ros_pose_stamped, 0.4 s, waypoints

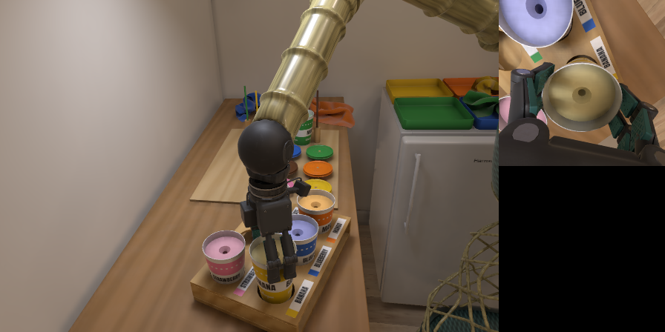R 665 346 944, 0 0 -100, -47 88 0, 83. Camera 555 854 1438, 23 -84 -49, -97 -22 -8
pose: {position: {x: 0.6649, y: 0.3460, z: 0.9440}, orientation: {x: 0.243, y: -0.970, z: 0.000, w: 0.002}}
gripper: {position: 0.0835}

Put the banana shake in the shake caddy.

pose: {position: {x: 0.6645, y: 0.3443, z: 0.9236}, orientation: {x: 0.243, y: -0.970, z: -0.001, w: 0.002}}
gripper: {position: 0.0796}
